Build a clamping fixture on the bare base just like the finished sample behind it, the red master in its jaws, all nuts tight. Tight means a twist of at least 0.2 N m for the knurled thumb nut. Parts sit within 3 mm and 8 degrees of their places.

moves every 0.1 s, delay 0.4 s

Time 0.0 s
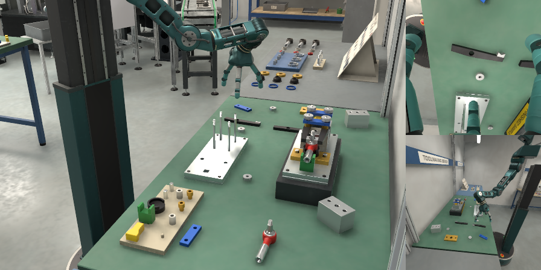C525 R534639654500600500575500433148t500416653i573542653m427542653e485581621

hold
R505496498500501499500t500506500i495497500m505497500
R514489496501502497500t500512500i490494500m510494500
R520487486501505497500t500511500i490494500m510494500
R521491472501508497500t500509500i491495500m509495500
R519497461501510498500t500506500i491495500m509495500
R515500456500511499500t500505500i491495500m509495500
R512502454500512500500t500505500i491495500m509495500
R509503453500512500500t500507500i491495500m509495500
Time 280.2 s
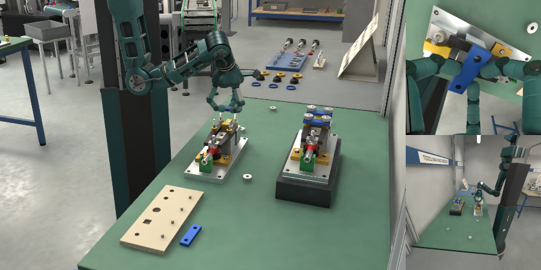C525 R516634576501600498464498407026t500473636i517510635m484509636e450603575

Ri499494498m501494498
Ri499494498m501494498
Ri499494498m501494498
R500503500i499494498m501494498
R501508500499500500500i499494498m501494498
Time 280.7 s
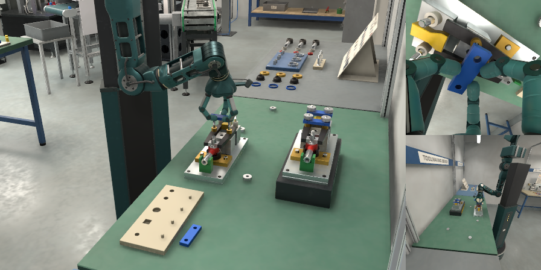C525 R514640576500600498467498406026t500473636i517510635m484509636e447603576

R501508500i499494498m501494498
Ri499494498m501494498
Ri499494498m501494498
Ri499494498m501494498
R500500500i499494498m501494498
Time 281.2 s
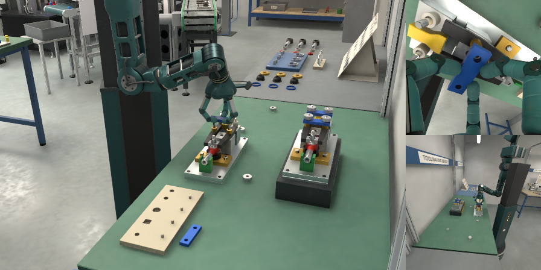C525 R514642576500600497467497406026t500473636i517510635m484509636e447603576

R500505500i499494498m501494498
R500511500i499494498m501494498
R500513500i499494498m501494498
R500512500i499494498m501494498
R500508500i499494498m501494498
Ri499494498m501494498
Ri499494498m501494498
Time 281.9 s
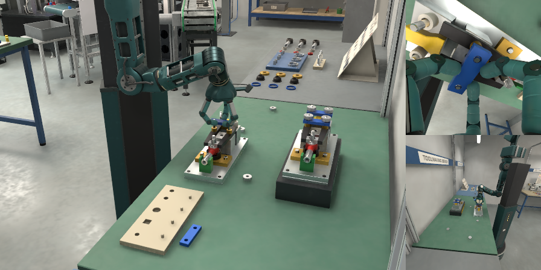C525 R514645576500600497467497406026t500473636i517510635m484509636e446603576

Ri499494498m501494498
Rt500508497i498496498m502496498
Rt500503498i499497499m500498499
Rt500499500i501500500m499500500
hold
Rt500499500i502501500m498501500
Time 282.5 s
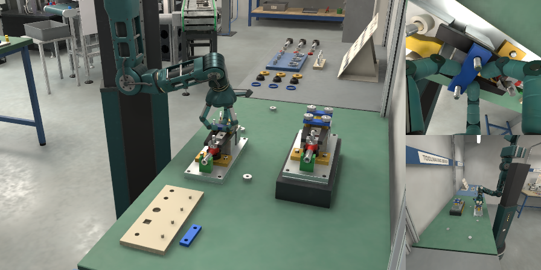C525 R514648576500600497467497406026t500473636i517510635m484509636e445603576

Rt500498500i503502500m498501500
Rt500496499i504502500m496502500
Rt500494502i508505501m491505501
Rt500497500
Rt500501500
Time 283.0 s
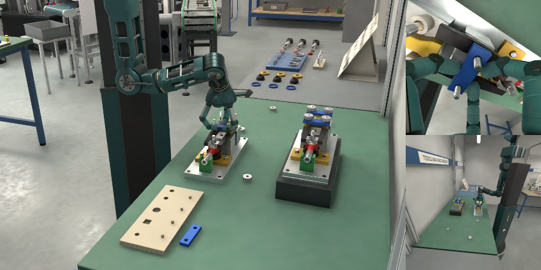C525 R514648576500600497467497406030t500471636i518510635m483510636e445603576

hold
R500495500t500502500
R500488500
R500489500
hold
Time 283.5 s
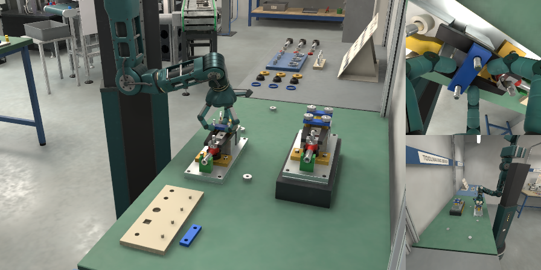C525 R514648576500600497467497406045t500467636i526515636m474515637e445603576

R500499500
hold
hold
R499492496500502500500
R498482490500505500500
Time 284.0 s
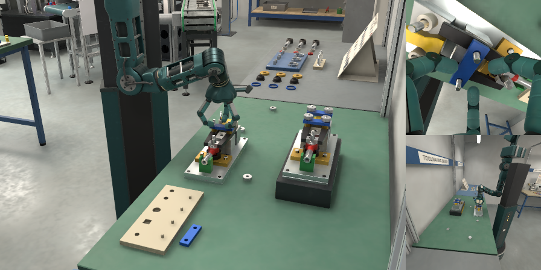C525 R514644576500600497467497406045t500468636i526515636m473515637e446603576

R497482480500510500500
R495491470500515500500
R493497465500518500500
R493499465500519500500
R494500466499519500500
R494500466499518500500
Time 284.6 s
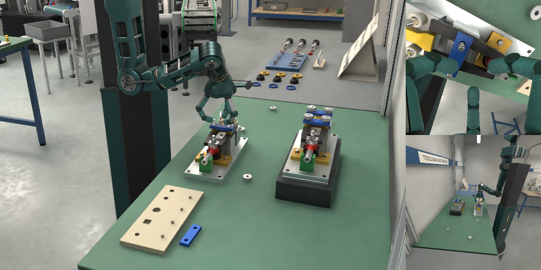C525 R513638568500600498454498411045t500468636i526515636m473515637e447603575

R494500466499518499500
R494500466499519499500
R494500465500519500500
R494500465500518500500
R494500464499518500500
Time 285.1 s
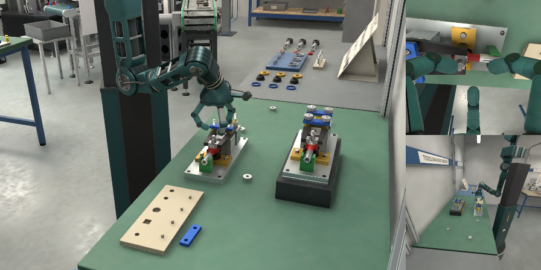C525 R509638549500600498426499433045t500469636i526515636m473515637e447603575

R494500463499519500500
R493500463500519500500
R493500462500519500500
R493500460499519500500
R493500458499518500500
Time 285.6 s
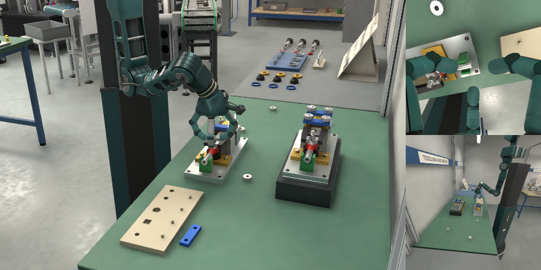C525 R506638529500600499407499463045t500469636i526515636m473515637e450603570

R492500456500518500500
R491500454500519500500
R491499452500518500500
R491499449499518500500
R491500447499517500500
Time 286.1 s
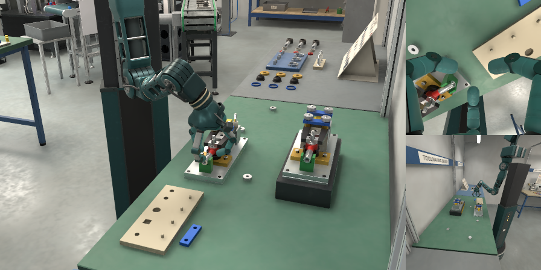C525 R502638507500600500400500498045t500468636i526515636m473515637e454602561

R491501447499516500500
R492514456499513500500
R494533469499509500500
R497547483499506500500
R499552492
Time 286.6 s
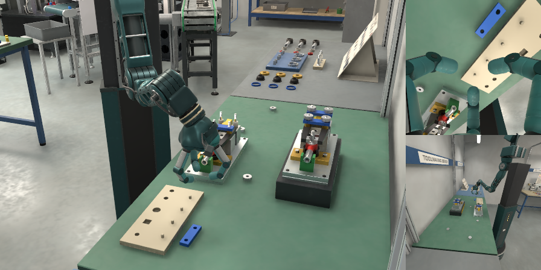C525 R498638479500600500405500531045t500469636i526515636m473515637e457596544

R500548498
R500538500
R500524501
R500510501
hold
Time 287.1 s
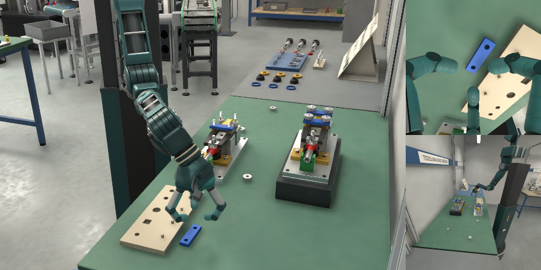C525 R496661469500600500408499540045t500469636i526515636m473515637e458593537

R500500501500500500500
hold
hold
R501504500
R501508501500499500500
